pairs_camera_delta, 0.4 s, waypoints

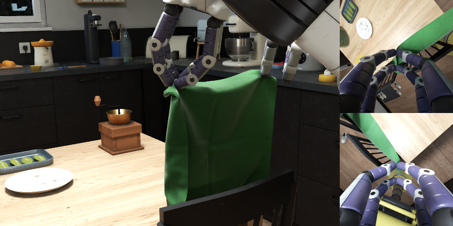R 277 -108 1100, -21 97 12, 19 -8 98, 0, tips 29 -11 236, 29 13 235, -29 11 236, -29 -9 236. L 17 -86 982, -26 90 36, 94 31 -11, 0, tips 30 12 236, 29 -11 236, -29 -12 235, -29 12 235. Camera 1232, -2 -98 -21

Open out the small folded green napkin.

R: position x=+0 y=+0 z=+0 thumb thumb_x=+0 thumb_y=+13 thumb_z=-6 index index_x=+0 index_y=-18 index_z=-7 middle middle_x=+0 middle_y=-18 middle_z=-8 ring ring_x=+0 ring_y=+20 ring_z=-8 | L: position x=+0 y=+0 z=+0 thumb thumb_x=-1 thumb_y=-14 thumb_z=-6 index index_x=+0 index_y=+19 index_z=-8 middle middle_x=+0 middle_y=+16 middle_z=-6 ring ring_x=+0 ring_y=-15 ring_z=-6
